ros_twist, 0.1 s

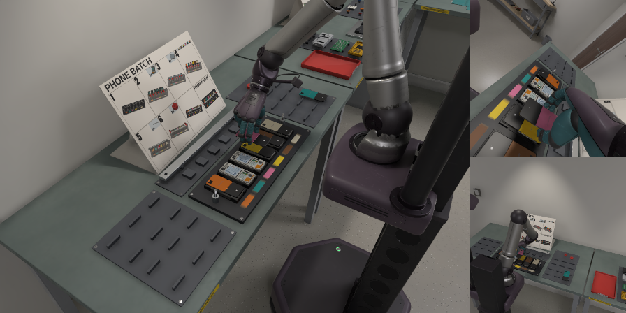R 402 68 67, 2 1 -100, -1 100 1, 40, tips 15 19 124, 24 74 125, 7 75 125, -10 42 56, -22 42 51. Camera 5 819 737, 39 -64 -67, -85 -52 0

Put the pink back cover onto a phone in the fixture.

twist: {linear: {x: -0.024, y: 0.091, z: -0.025}, angular: {x: 0.00, y: 0.00, z: 0.00}}
gripper: {position: 0.026}
thumb: {thumb_x: 0.000, thumb_y: 0.000, thumb_z: 0.000}
index: {index_x: 0.000, index_y: 0.000, index_z: 0.000}
middle: {middle_x: 0.000, middle_y: 0.000, middle_z: 0.000}
ring: {ring_x: 0.000, ring_y: 0.000, ring_z: 0.000}
little: {little_x: 0.000, little_y: 0.000, little_z: 0.000}
